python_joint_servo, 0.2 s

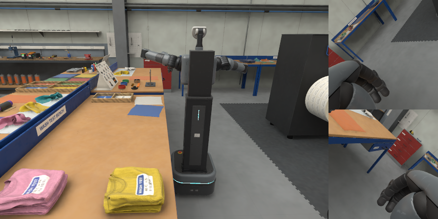R joints 46 65 -46 128 45 -67 52, 569 -112 206, 13 5 -99, 93 34 14, 36, tips 17 21 124, 26 73 125, 6 73 124, -15 73 121. L joints 77 83 -78 110 80 -40 26, 643 239 212, 8 -3 -100, -90 42 -8, 36, tips 17 -20 124, 26 -73 125, 6 -73 125, -15 -74 121. Torso joints 649. Base. Camera -1717 245 606, 94 2 -35, 3 -100 1
right.servo_j([0.802, 1.132, -0.803, 2.237, 0.777, -1.175, 0.912])
right.gripper.move(0.036)
right.move_thumb(0.017, 0.021, 0.124)
right.move_index(0.026, 0.073, 0.125)
right.move_middle(0.006, 0.073, 0.124)
right.move_ring(-0.015, 0.073, 0.121)
left.servo_j([1.337, 1.453, -1.366, 1.918, 1.392, -0.705, 0.462])
left.gripper.move(0.036)
left.move_thumb(0.017, -0.020, 0.124)
left.move_index(0.026, -0.073, 0.125)
left.move_middle(0.006, -0.073, 0.125)
left.move_ring(-0.015, -0.074, 0.121)
torso.move(0.649)
base.move(0.000, 0.000, 0.000)

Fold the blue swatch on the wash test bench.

right.servo_j([0.801, 1.132, -0.803, 2.238, 0.776, -1.176, 0.913])
right.move_thumb(0.017, 0.020, 0.124)
right.move_middle(0.006, 0.073, 0.125)
left.servo_j([1.337, 1.455, -1.366, 1.920, 1.391, -0.705, 0.463])
left.move_thumb(0.017, -0.021, 0.124)
left.move_ring(-0.015, -0.073, 0.121)
base.move(0.000, 0.000, 0.014)
